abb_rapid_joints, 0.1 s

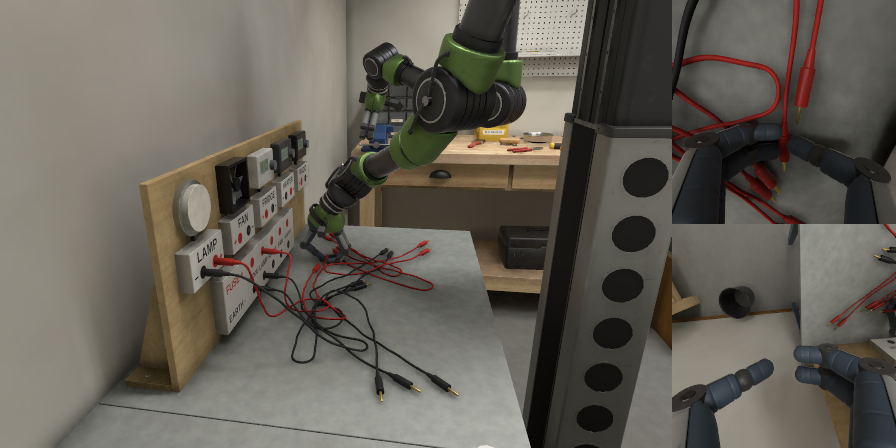R joints 33 -9 122 -27 -81 -122, 383 -461 1054, 20 0 -98, 0 100 0, 19, tips 0 -19 129, 12 18 131, -12 18 131. L joints -49 17 47 -46 -41 -102, 444 -126 799, 4 -5 -100, 100 -3 4, 4, tips 0 12 128, 12 -10 129, -12 -10 130. Torso joints 809. Base. Camera 225 874 1252, 18 -93 -33, -98 -18 -2
T_ROB_R: MoveAbsJ [33.2,-9.3,122.3,-27.4,-81.4,-122.4], vmax, fine, tool0;
T_ROB_R: g_MoveTo 19.2;
T_ROB_R: Set_thumb [0.0,-18.6,129.2];
T_ROB_R: Set_index [11.5,17.7,130.8];
T_ROB_R: Set_middle [-11.5,17.7,130.8];
T_ROB_L: MoveAbsJ [-49.5,17.1,46.8,-46.1,-40.7,-101.7], vmax, fine, tool0;
T_ROB_L: g_MoveTo 4.4;
T_ROB_L: Set_thumb [0.0,11.5,127.7];
T_ROB_L: Set_index [11.5,-10.1,129.4];
T_ROB_L: Set_middle [-11.5,-9.9,130.3];
Set_torso [809.0];
Set_base [0.0,0.0,0.0];

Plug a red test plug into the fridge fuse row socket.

T_ROB_R: g_MoveTo 19.6;
T_ROB_R: Set_thumb [0.0,-18.8,129.3];
T_ROB_R: Set_index [11.5,18.0,131.0];
T_ROB_R: Set_middle [-11.5,18.0,131.0];
T_ROB_L: MoveAbsJ [-49.4,17.2,46.3,-46.2,-40.5,-101.4], vmax, fine, tool0;
T_ROB_L: g_MoveTo 0.0;
T_ROB_L: Set_thumb [0.0,2.0,122.2];
T_ROB_L: Set_index [11.5,-3.0,126.5];
T_ROB_L: Set_middle [-11.5,-1.9,126.0];
